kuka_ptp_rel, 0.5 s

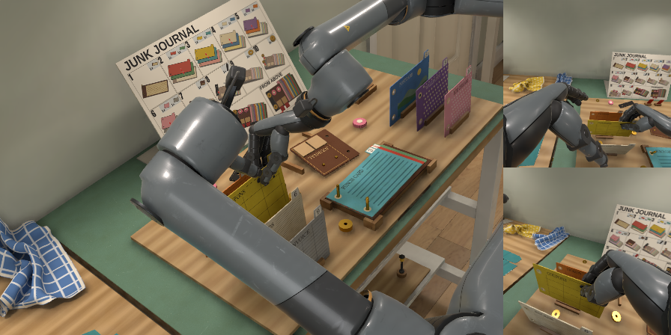R joints 91 19 -69 84 -129 73 -73, 532 231 953, 9 46 -88, 98 -19 0, 0, tips 16 41 123, 24 53 125, 6 52 124, -13 51 121. L joints 11 74 25 91 -82 87 -154, 503 377 1087, -2 -61 -79, -98 -12 12, 96, tips 17 13 122, 29 -106 123, 6 -107 125, -18 -107 121. Torso joints 556. Base. Camera 58 865 1581, 49 -63 -61, -84 -52 -14

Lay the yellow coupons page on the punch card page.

R: PTP_REL {A1 2.27, A2 4.78, A3 5.94, A4 0.12, A5 10.20, A6 4.50, A7 -5.63}
L: PTP_REL {A1 0.04, A2 0.02, A3 -0.03, A4 0.03, A5 -0.01, A6 0.00, A7 0.05}
